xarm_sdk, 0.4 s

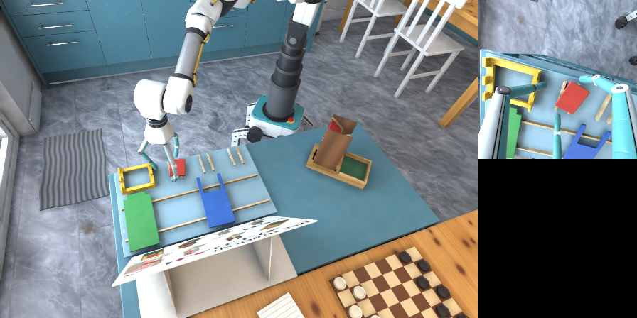R -219 -871 777, 2 -4 -100, 89 45 0, 88, tips 0 -32 199, 52 30 200, -52 30 200. Base. Camera 166 -1349 1572, -17 60 -78, 93 36 7
arm.set_servo_cartesian([-219.0, -870.6, 776.5, 180.0, 2.5, 116.6])
arm.set_gripper_position(428)
arm.move_thumb(0.0, -31.5, 199.3)
arm.move_index(51.7, 29.9, 199.6)
arm.move_middle(-52.1, 30.1, 199.9)
base.move(0.0, 0.0, 0.0)

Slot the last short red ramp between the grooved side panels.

arm.set_servo_cartesian([-219.2, -870.5, 774.5, 179.9, 2.3, 116.4])
arm.set_gripper_position(411)
arm.move_thumb(0.0, -31.3, 199.3)
arm.move_index(46.3, 27.0, 199.6)
arm.move_middle(-46.7, 26.7, 199.8)
base.move(0.0, -0.1, 0.0)
